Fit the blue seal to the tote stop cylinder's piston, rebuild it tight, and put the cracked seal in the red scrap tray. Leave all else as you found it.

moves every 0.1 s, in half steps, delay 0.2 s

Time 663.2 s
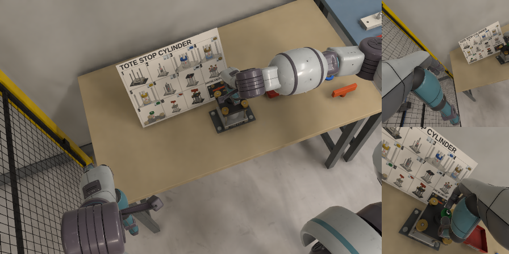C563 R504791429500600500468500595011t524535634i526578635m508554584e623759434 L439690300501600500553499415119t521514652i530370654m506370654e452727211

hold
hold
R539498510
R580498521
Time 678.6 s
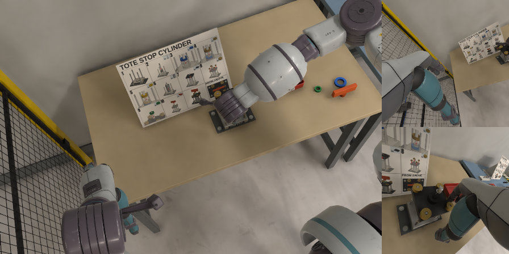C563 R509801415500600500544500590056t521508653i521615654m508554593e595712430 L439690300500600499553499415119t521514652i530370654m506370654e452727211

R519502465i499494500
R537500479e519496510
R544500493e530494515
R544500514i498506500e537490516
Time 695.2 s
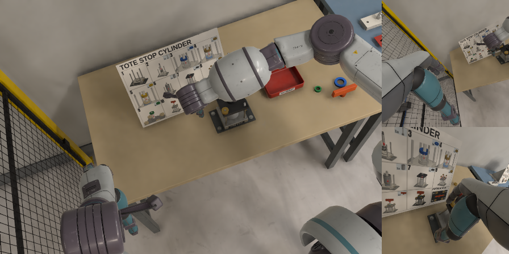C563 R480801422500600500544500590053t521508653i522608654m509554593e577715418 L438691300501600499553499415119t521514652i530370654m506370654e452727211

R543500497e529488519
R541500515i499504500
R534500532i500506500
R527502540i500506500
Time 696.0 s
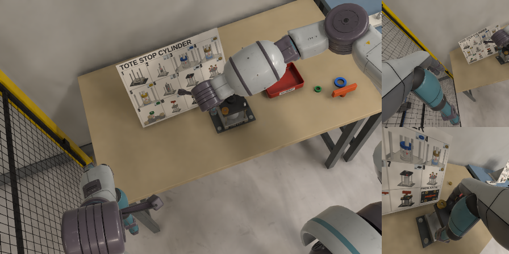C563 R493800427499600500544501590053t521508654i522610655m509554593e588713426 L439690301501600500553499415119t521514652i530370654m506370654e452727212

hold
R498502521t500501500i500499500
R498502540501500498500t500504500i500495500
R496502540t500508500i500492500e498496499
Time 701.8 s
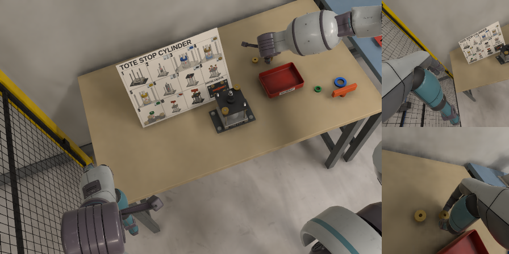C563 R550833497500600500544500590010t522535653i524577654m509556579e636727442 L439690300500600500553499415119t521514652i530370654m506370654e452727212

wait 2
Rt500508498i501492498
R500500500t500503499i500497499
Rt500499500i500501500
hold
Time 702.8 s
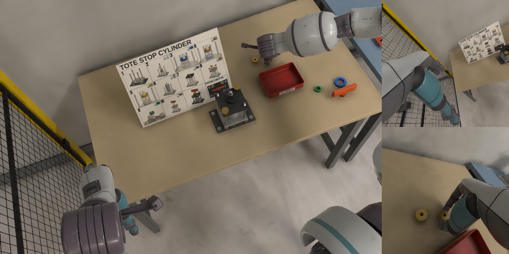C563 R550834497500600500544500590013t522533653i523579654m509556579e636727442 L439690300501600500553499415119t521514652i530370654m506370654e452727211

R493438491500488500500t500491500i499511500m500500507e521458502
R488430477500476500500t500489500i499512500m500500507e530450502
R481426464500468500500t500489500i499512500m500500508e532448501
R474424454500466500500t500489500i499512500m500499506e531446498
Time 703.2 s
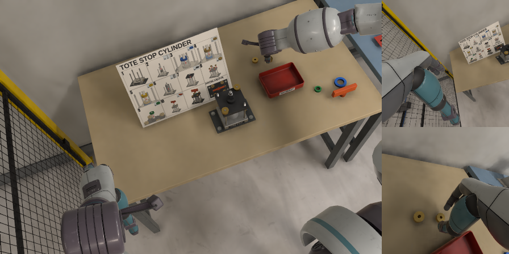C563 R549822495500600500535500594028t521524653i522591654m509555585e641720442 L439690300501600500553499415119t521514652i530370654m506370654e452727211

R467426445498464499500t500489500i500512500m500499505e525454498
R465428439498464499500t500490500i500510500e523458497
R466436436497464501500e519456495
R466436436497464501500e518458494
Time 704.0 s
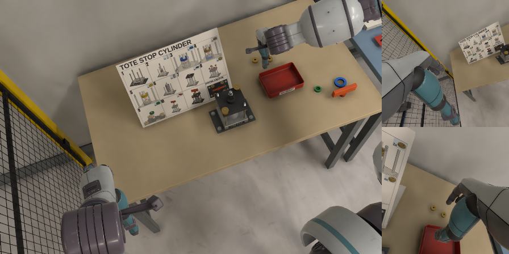C563 R536794471501600500486500599053t521508653i521608654m509554592e649701441 L439690300501600500553499415119t521514652i530370654m506370654e452727211

R458448426497464501500m500500501e496472494
R460458424498464499500e493478495
R458460421499464502500e487478495
R456468418497466501500e486484496
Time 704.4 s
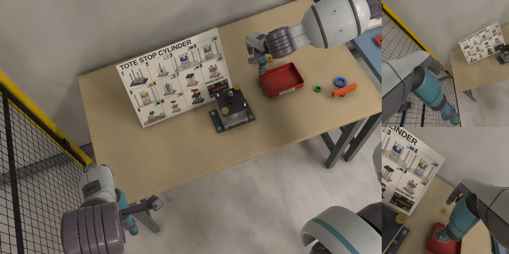C563 R527783454500600500460500592053t521507653i521608654m509554593e649695440 L439690300501600500553499415119t521514652i530370654m506370654e452727211

R452474419497464501500e474484495
R453490417498464499500e468494497
R452500419499464502500e464500498
R456526418497464501500e462514501
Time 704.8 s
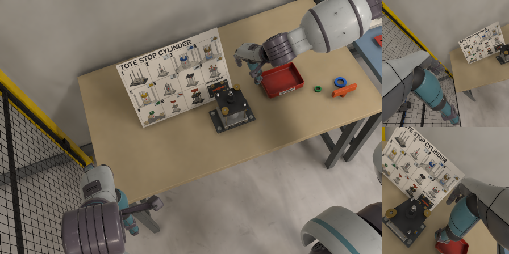C563 R517777435500600500434500576053t521507653i521608654m509554593e644691439 L439690300500600500553499415119t521514652i530370654m506370654e452727211

R463546434499464502500e468524504
R472570449499464502500e473540508
R485584470498468499500e485550511
R492568488499472502500e497542507
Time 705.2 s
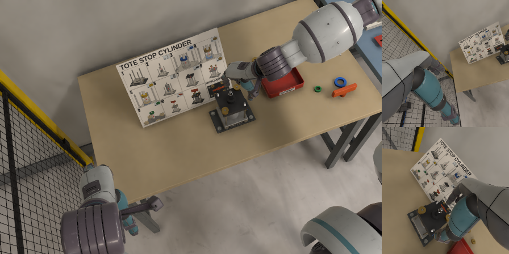C563 R509786419501600500417500555053t521507653i521608654m509554593e636696439 L439691300501600499553499415119t521514652i530370654m506370654e452727212

R499546497499484502500
R499512502
hold
hold
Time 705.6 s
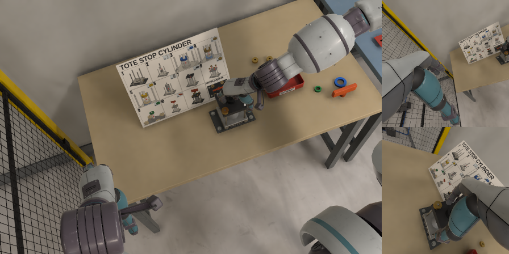C563 R508796418500600501410500544053t521507653i521608654m509554593e635702440 L439690300500600500553499415119t521514652i530370654m506370654e452727212

hold
hold
R497518501498500499500
R495534496
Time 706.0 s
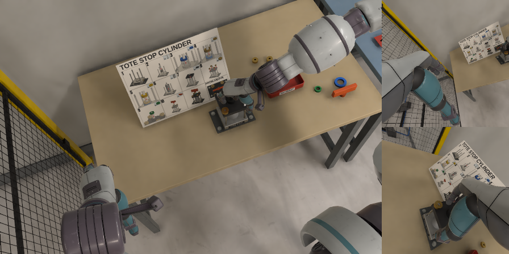C563 R508796418500600500410500544053t521507653i521608654m509554593e635702440 L439690300501600500553499415119t521514652i530370654m506370654e452727212

R491528481
R486508466
R488498458e479496498
R498500454e484496497
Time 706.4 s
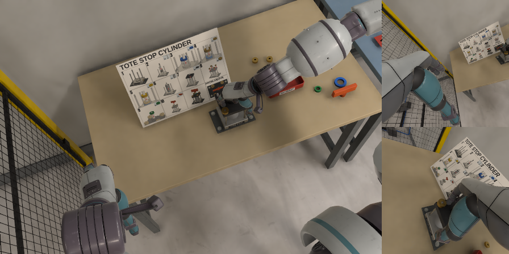C563 R506801415501600499410501544053t521507653i521609654m509554593e632706440 L439690300500600499553499415119t521514652i530370654m506370654e452727212

R513502453i501494501e496502500
R530502465i501491501e512504503
R541504491i501490501e531502504
R537498520i500492501e540496504
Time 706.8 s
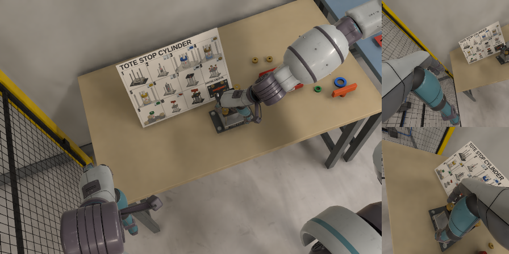C563 R508801405500600500410501544055t521507653i522612654m509554593e630706440 L438691300501600499553499415119t521514652i530370654m506370654e452727211

R525500539i499497500e538492503
R511506546i498502500e525496502
R486498544i499504500e506494501
R471504533i499507500e485502500
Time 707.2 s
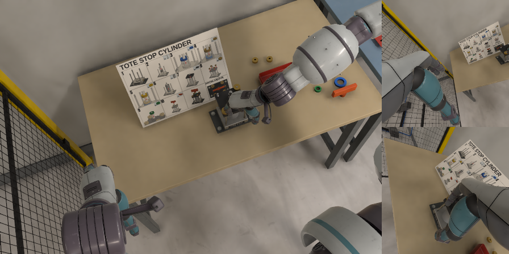C563 R513801410500600500410500544050t521507653i522601655m509554593e638705441 L439690300500600500553500415119t521514652i530370654m506370654e452727212

R462502508i499510500e470500498
R463500484i500510499e458502495
R474498465i501507499e465502496
R492500453e477502497
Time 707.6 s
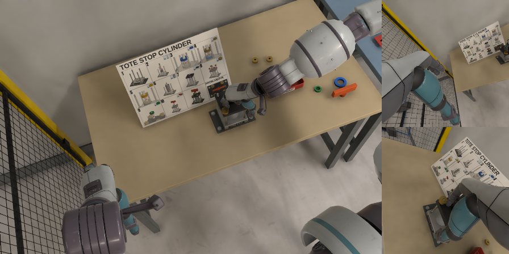C563 R507801414500600499411501545054t521508653i519610655m509554593e632705440 L439690301500600499553499415119t521514652i530370654m506370654e452727212

R511496453i503497501e498496499
R531500463i502493501e516498503
R539504490i501491501e533500505
R538504518i500491501e537502505
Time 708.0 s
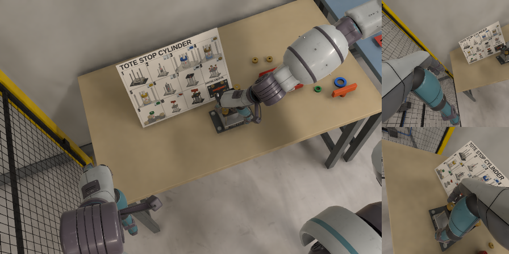C563 R508800405500600500410500544057t521507653i522615654m509554593e630706440 L438691300501600500553499415119t521514652i530370654m506370654e452727211

R524500541i499495500e533498503
R510502548i497500500e527496503
R487496547i497504500e503494499
R472502536i497508500e486496498
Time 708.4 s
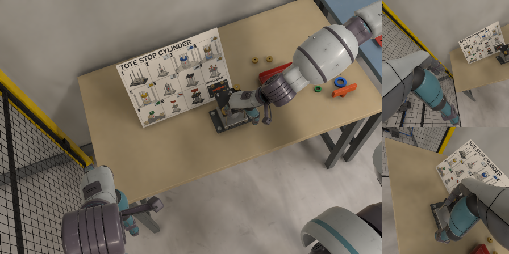C563 R513800411500600500410500544049t521507653i523600655m509554593e638705441 L439690300500600500553500415119t521514652i530370654m506370654e452727211

R463506510i499510499e468502497
R461500484i500509499e458502495
R475502461i501505499e468502497
R491496455i502500500e477502497
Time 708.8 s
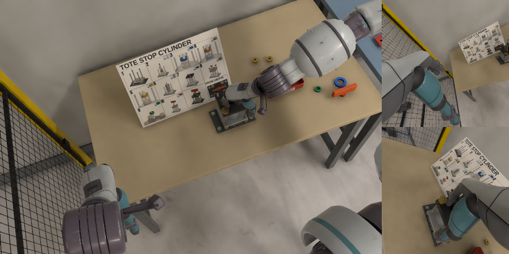C563 R508801415500600499410501544053t521508653i520609654m509554593e632706440 L439690301500600499553499415119t521514652i530370654m506370654e452727212

R512498455i502496501e496502500
R530502465i502493501e516500503
R538500492i501491502e531500504
R535498519i500491501e542492505
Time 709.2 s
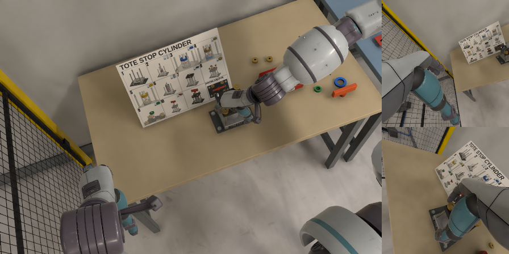C563 R508801405500600500410501544056t521507653i522615654m509554593e630706440 L438691300501600500553499415119t521514652i530370654m506370654e452727211

R528510536i498495500e537500505
R506492548e522492500
R489504545i497504500e500502500
R471502538i498508500e487496499
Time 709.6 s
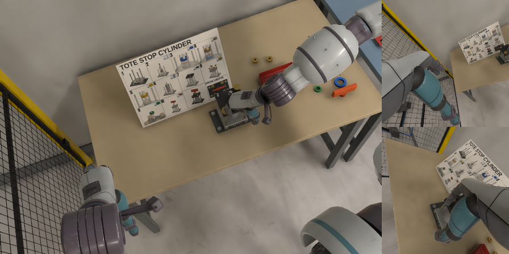C563 R513800410500600500410500543049t521507653i523600655m509554593e637705441 L439690300500600500553500415119t521514652i530370654m506370654e452727212

R461498514i499511500e471494496
R463502484i500511499e458504495
R476502464i501506499e467504497
R491498455e479500498
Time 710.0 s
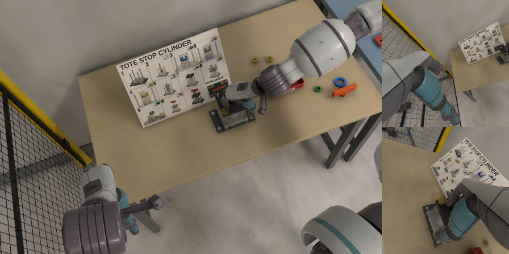C563 R507801414501600499410501544054t521508653i519610654m509554593e632705440 L439691301501600499553499415119t521514652i530370654m506370654e452727212

R512496455i502497501e496500498
R530502465i502493501e516500503
R536502492i501491501e533498505
R537504516i500490501e541498506
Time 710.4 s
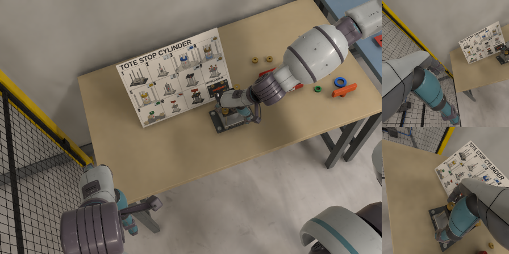C563 R507800406500600500410500544057t521507653i522617654m509554593e630705440 L439690300501600500553499415119t521514652i530370654m506370654e452727211

R526500537i498492501e535496504
R512502549i497497500e527496503
R490500550i496503500e506494501
R470502539i497508499e483500499
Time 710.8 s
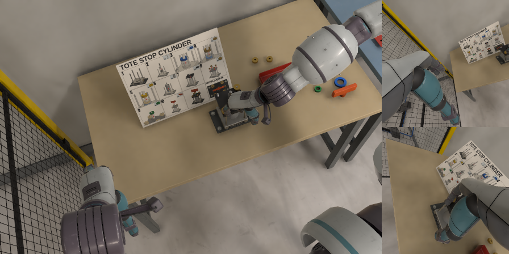C563 R513800410500600500410500543048t521507653i523599655m509554593e637705441 L439690300500600500553500415119t521514652i530370654m506370654e452727212

R463506510i498511499e470502498
R461500484i499511499e463498495
R474498463i500506500e469498496
R495502456i501501500e481502498
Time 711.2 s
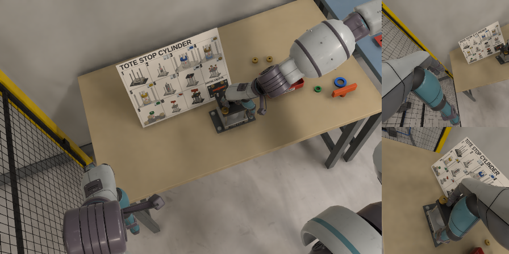C563 R506801414500600499410501544054t521508653i519610654m509554593e632705440 L439690301500600500553499415119t521514652i530370654m506370654e452727212

R516502457i502498501e497504501
R531502468i501494501e516506504
R538500492i500492501e531500504
R538500518i500494500e542494505
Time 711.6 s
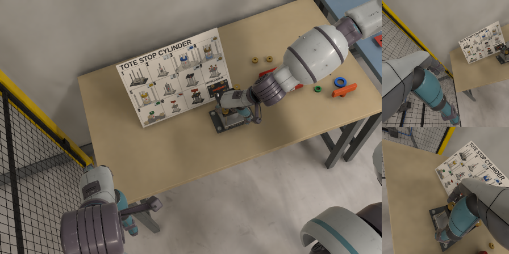C563 R507801406500600500410500544056t521507653i522615654m509554593e630706440 L438691300501600500553499415119t521514652i530370654m506370654e452727211

R523496538i499497500e536490502
R509504545e521502502
R485502546i498504499e500500500
R472504536i499508499e487498499
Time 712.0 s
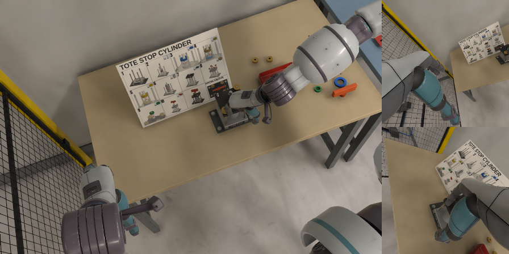C563 R513800411500600500410500544049t521507653i522601655m509554593e637705441 L439690300500600500553500415119t521514652i530370654m506370654e452727212

R461500510i500510499e471492496
R467504481i500506500
R478500465i501502500
R494498458i502497501
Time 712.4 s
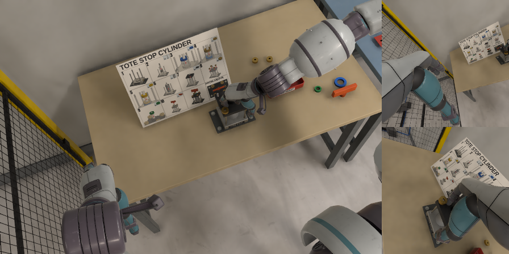C563 R507801414501600499410501544055t521508653i520612654m509554593e632705440 L439691300501600499553499415119t521514652i530370654m506370654e452727212

R514498458i502494501
R530500465i500492501e516496503
R538500492i499492501e529494504
R535500519i499495500e537498505
